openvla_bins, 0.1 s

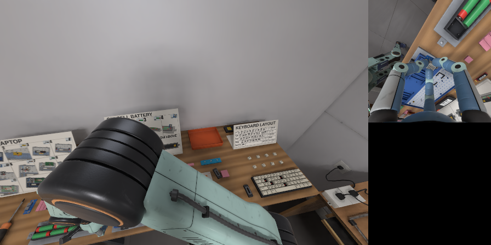R -322 406 546, -5 68 73, -27 -71 65, 12, tips 0 -11 145, 13 7 146, -13 7 146. Base. Camera 754, 0 -72 -70

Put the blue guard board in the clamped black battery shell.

112 131 129 127 132 130 0 128 128 128 128 128 128 128 128 128 128 128 128
